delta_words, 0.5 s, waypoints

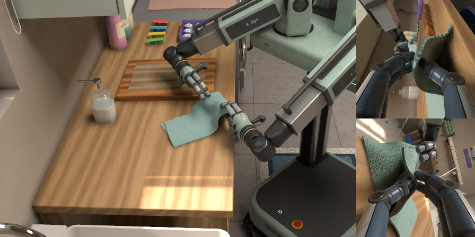R 10 968 1324, 46 20 -87, -16 -94 -30, 0, tips 0 -10 147, 12 5 147, -12 6 148. L 80 975 1247, -38 5 92, 7 100 -3, 4, tips 0 12 146, 12 -7 148, -12 -11 147. Camera 1051, -6 62 78, 100 9 0

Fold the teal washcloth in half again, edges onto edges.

R right 22 down 7 near 3 tipaway 4 ccw 2 tipleft 4t500515493i500489495m500487494 L right 25 down 8 near 4 close 4t500488495i500510496m500508497
